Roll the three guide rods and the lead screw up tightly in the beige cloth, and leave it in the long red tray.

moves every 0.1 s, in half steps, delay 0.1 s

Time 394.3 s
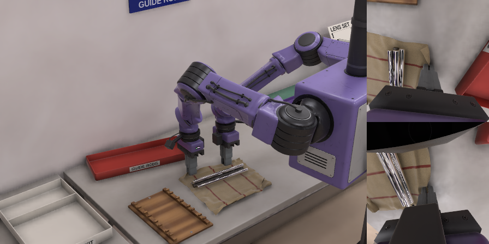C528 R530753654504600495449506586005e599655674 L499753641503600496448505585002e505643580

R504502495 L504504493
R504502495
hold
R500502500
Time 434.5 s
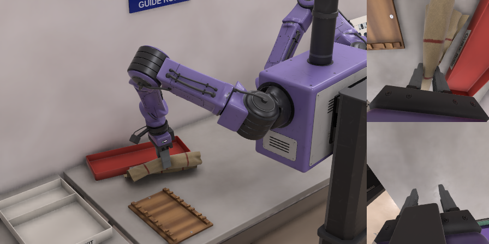C528 R562732650501600501449500586054e604624701 L475741636512599507459499591027e474629571

L450492526
L456492534
L462492539
L471494541500500500500
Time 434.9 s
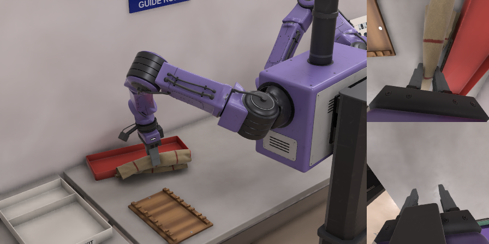C528 R562732650501600501449500586054e604624701 L467740641512599507460498592027e473633573

L475494539
L480494536
L484496531
L488496529
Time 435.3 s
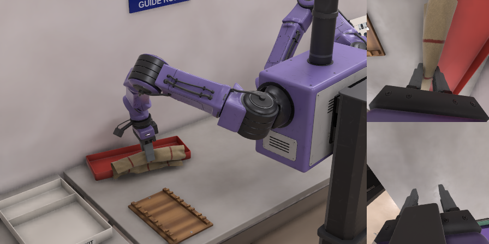C528 R563732650501600501449500586054e604624701 L463740647512599507460499592027e474636577

L491496526
L492494522
L496492517
L498492512
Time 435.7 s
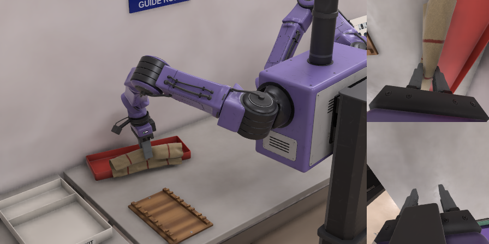C528 R562732650501600501449500586054e604624701 L461740651512599507460499592027e475639581

hold
hold
hold
hold
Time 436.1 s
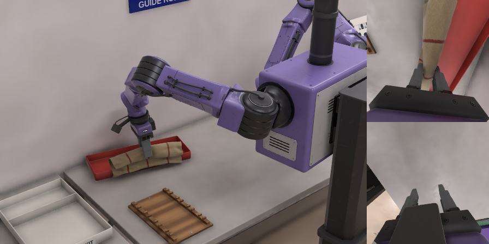C528 R563732650501600501449500586054e604624701 L461740652512599507460498592027e475639582

hold
hold
hold
L501494498
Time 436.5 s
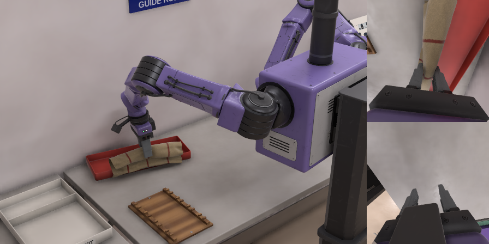C528 R563732650501600501449500586054e604624701 L461740652512599507460498592027e475639582

hold
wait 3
L502494501
L499496504
L496496507
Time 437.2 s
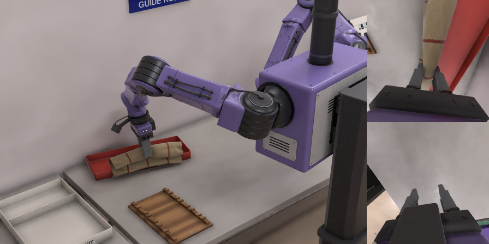C528 R563732650501600501449500586054e604624701 L461740652512599507460498592027e475639582

L495500509
L494502510
L495506512
L495508512
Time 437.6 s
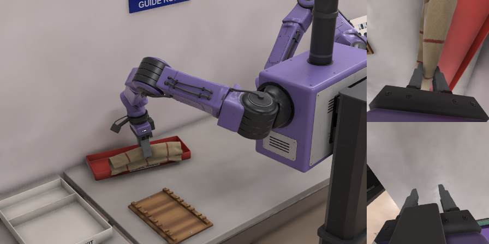C528 R563732650501600501449500586054e604624701 L460741654512599507460499592027e476641584

L497510513
L498514512
L498516509
L498516506
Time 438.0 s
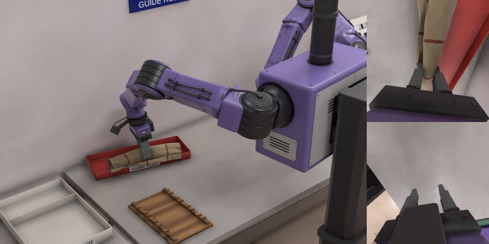C528 R563732650501600501449500586054e604624701 L459744656512599507460499592027e476643586

L499516504
L500512503
L502510501
L500508500
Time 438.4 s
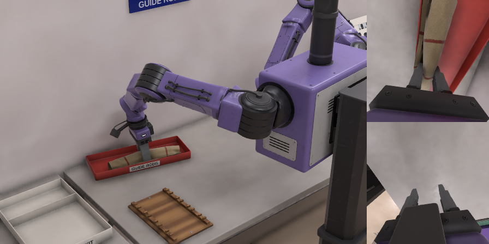C528 R562732650501600501449500586054e604624701 L459747657512599507460499592027e477646587

L500506500
L500502500
hold
hold
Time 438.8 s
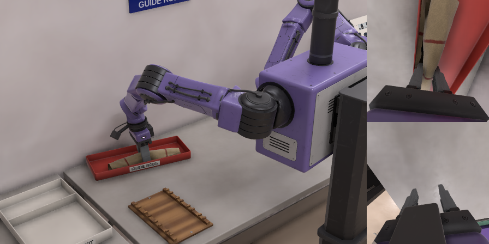C528 R563732650501600501449500586054e604624701 L459749657512599507460498592027e477647588

L501496498500500500508
L500498500500500500515
hold
L500500500499500502493
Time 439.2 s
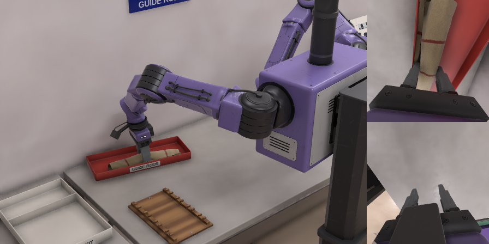C528 R563732650501600501449500586054e604624701 L459748657512599507460498592042e477647588

L500504500497500503500
L500508500498500506496
L500510500496500507500e503504505
L500514500497500510500
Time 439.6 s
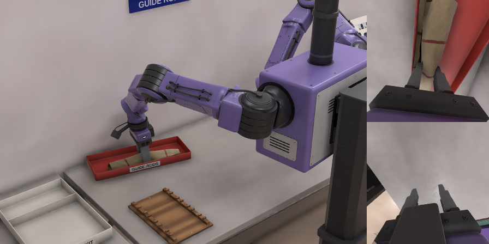C528 R563732650501600501449500586054e604624701 L459749657509599506460498592032e478647589

L500514500495500512500
L499512502495500512503
L497508503497500510500
L499504504495500509504
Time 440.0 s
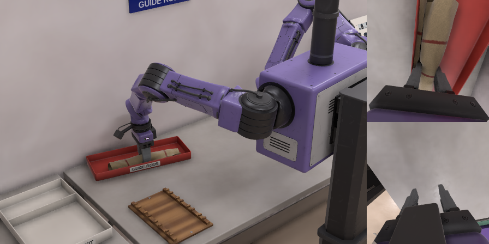C528 R563732650500600501449500586054e604624701 L459751657503600503460498592035e478647591

L500502503498500506500
hold
L499500502
L499500504
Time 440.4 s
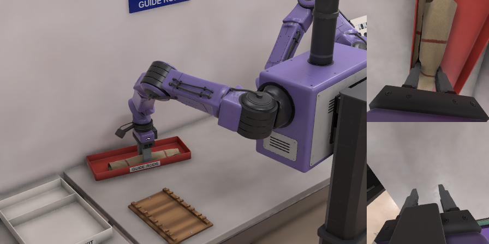C528 R563732650500600501449500586054e604624701 L459751658500600502460498592038e480647593

hold
L500500503500500500505
hold
hold
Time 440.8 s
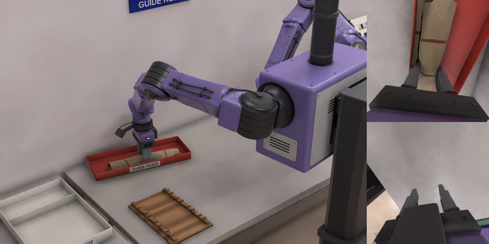C528 R563732650500600501449500586054e604624701 L458751658500600502460498592043e480647593

L500500500500500500497
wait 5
L498502499
hold
hold
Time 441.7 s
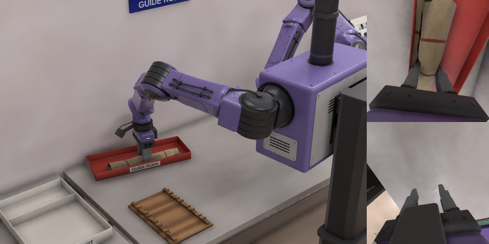C528 R563732650500600501449500586054e604624701 L458752658500600502460498592041e480647593

hold
L499500504500500500510
L497500510500500500520
L496500515
L493500515
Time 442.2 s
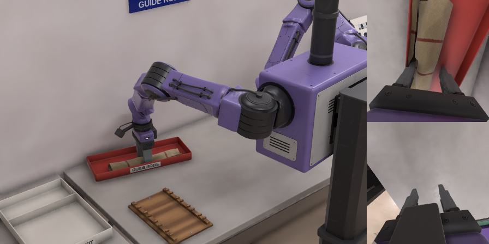C528 R563732650501600501449500586054e604624701 L458752659500600502460498592061e480649594

L494500513
L495500512
L497500510
L497500510500500500504
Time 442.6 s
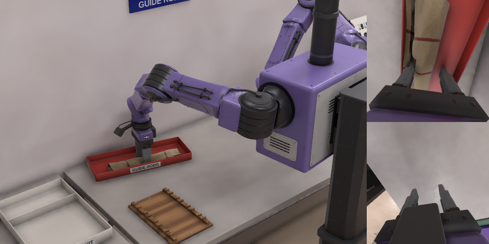C528 R563732650500600501449500586054e604624701 L457752661500600502460499592061e481650595

L496498507
L496500507500500500497
L496498505
hold
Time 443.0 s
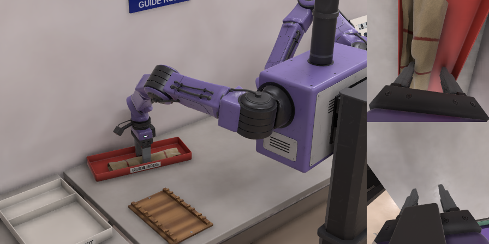C528 R563732650500600501449500586054e604624701 L457752662500600501460499592062e482652596

hold
L499500502
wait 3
L500494500
L500488500
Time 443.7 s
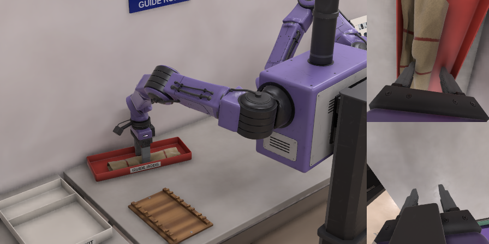C528 R563732650500600501449500586054e604624701 L456752663500600502460499592062e482652596

L500482500
L498478499
L500474497
L501470496500500500505
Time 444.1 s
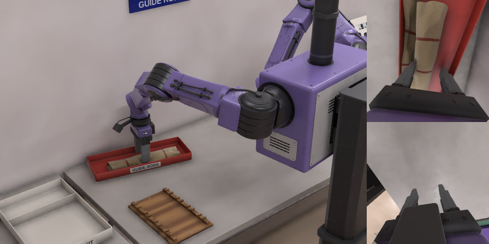C528 R563732650500600501449500586054e604624701 L456749663500600502460499592062e482649595

L504466495
L505464494500500500512
L505462491
L506464487500500500511
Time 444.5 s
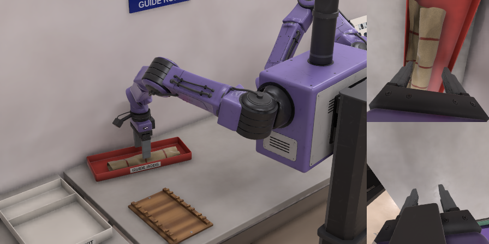C528 R563732650501600501449500586054e604624701 L457743662500600502460498592074e481645594

L508474478
L509488471500500500504
L509508471
L507524477
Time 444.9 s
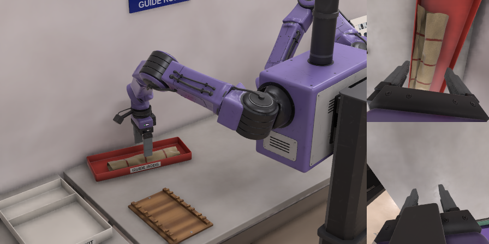C528 R563732650500600501449500586054e604624701 L458739658500600502460498592089e480639590

L505534488
L501540493
L501538496
L500536497
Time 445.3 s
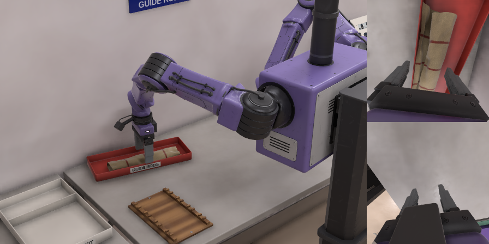C528 R563732650500600501449500586054e604624701 L459745656500600502460498592089e479640590

L501530498
L502528501
L502522501
L500516503
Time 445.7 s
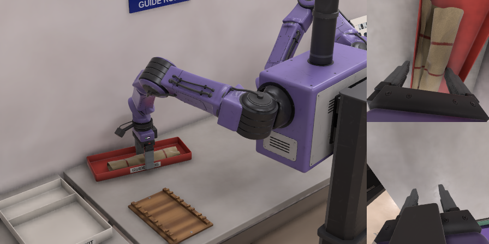C528 R563732650500600501449500586054e604624701 L459750656500600502460498592089e479644591

L500510500
hold
hold
L500500500500500500495
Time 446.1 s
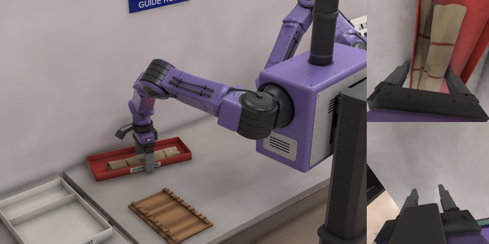C528 R563732650500600501449500586054e604624701 L459752656500600502460498592089e479645592

hold
L500500500500500500495
hold
L501500498500500500496
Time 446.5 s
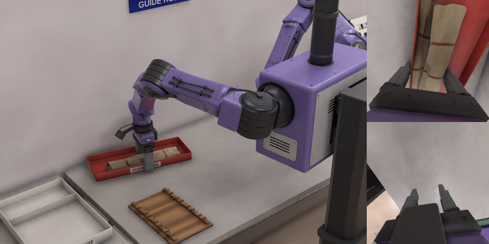C528 R563732650500600501449500586054e604624701 L459752656500600502460498592079e479645592

hold
L501500496500500500495
hold
L501500496500500500495
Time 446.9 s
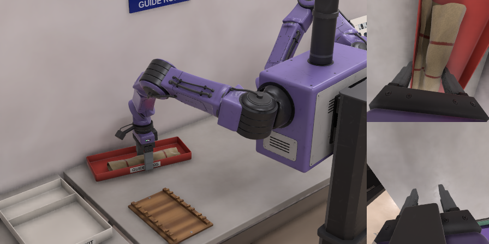C528 R563732650500600501449500586054e604624701 L459752655500600502460498592070e479645591

hold
L501498496500500500495
hold
L501498496500500500497
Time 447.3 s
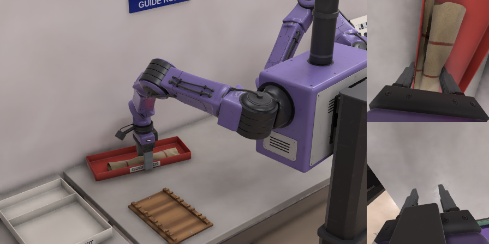C528 R563732650501600501449500586054e604624701 L459752655500600502460498592061e479645591

L503500497
L503500497
hold
hold
L503500497500500500497
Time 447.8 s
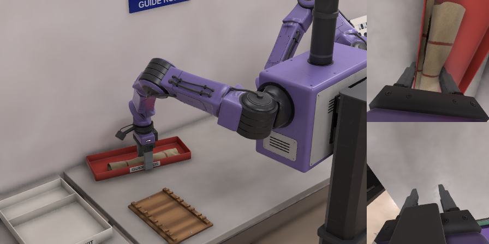C528 R563732650501600501449500586054e604624701 L459752655500600502460498592058e479644591

L503502497500500500490
L501500496500500500496
L501500496e495504496
L501500496500500500497e495502493
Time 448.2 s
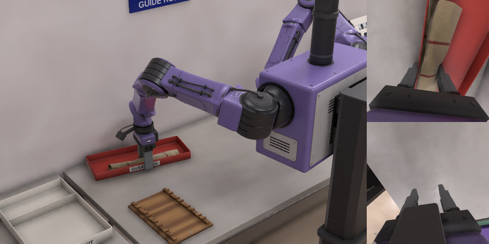C528 R563732650500600501449500586054e604624701 L459752654500600502460498592051e479644591

L504500495500500500494
hold
hold
L501500496
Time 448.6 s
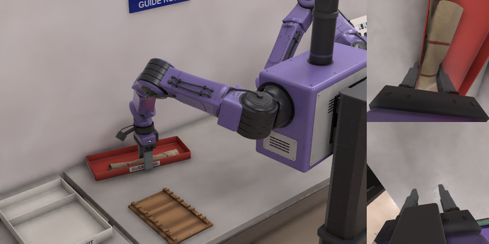C528 R563732650501600501449500586054e604624701 L460752654500600502460498592046e478644590

L501500496498500499497
L501500496498500499507
L501500496
hold
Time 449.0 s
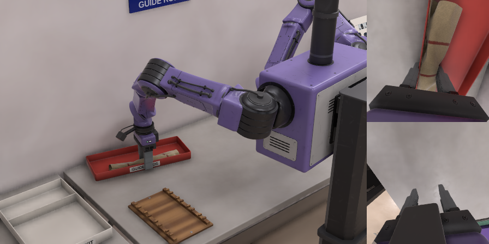C528 R563732650501600501449500586054e604624701 L460752653500600502460498592043e478644590

hold
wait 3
L501500498500500500514
hold
L501498498500500500496
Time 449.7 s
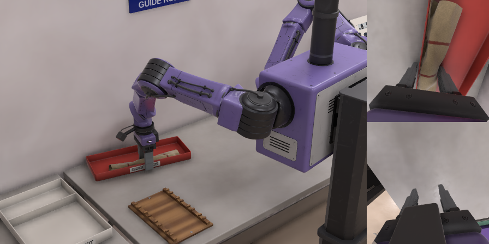C528 R563732650500600501449500586054e604624701 L460752653500600502460498592058e478644589

L500498500500500500493
hold
L499500502500500500497
hold
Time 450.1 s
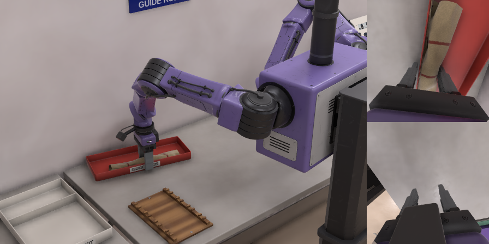C528 R563732650500600501449500586054e604624701 L460752653500600502460498592050e478644589

L500500503500500500504
L500500503500500500506
L499498502
L500494500
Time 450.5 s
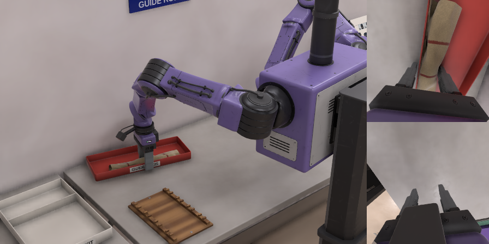C528 R563732650500600501449500586054e604624701 L460752653500600502460498592053e478644590

L498490499
L500482500
L500474500
L500466500500500500504
